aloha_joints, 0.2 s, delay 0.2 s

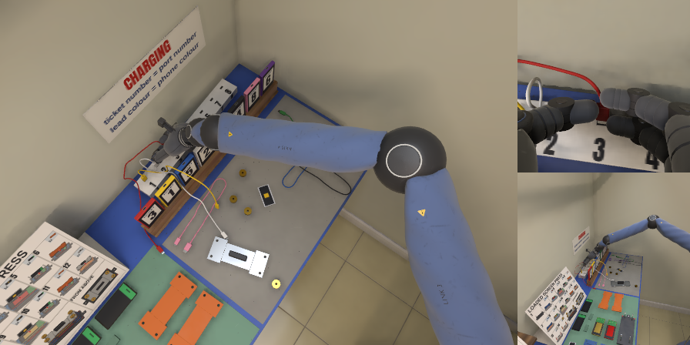R joints -6 106 -30 73 -23 9 -139, 632 -1131 882, 53 -34 -78, -65 -75 -12, 4, tips 0 -17 160, 15 5 161, -15 14 161. Torso joints 596. Base. Camera 427 -610 1880, -8 -35 -94, -98 19 1
[-0.096, 1.857, -0.522, 1.266, -0.394, 0.157, -2.433, 0.03, 0.000, -0.017, 0.160, 0.015, 0.005, 0.161, -0.015, 0.014, 0.161, 0.596, 0.000, 0.000, 0.000]

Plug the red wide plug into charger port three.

[-0.067, 1.849, -0.551, 1.248, -0.378, 0.218, -2.433, 0.00, 0.000, -0.011, 0.157, 0.015, 0.001, 0.158, -0.015, 0.010, 0.159, 0.596, 0.000, 0.000, 0.000]
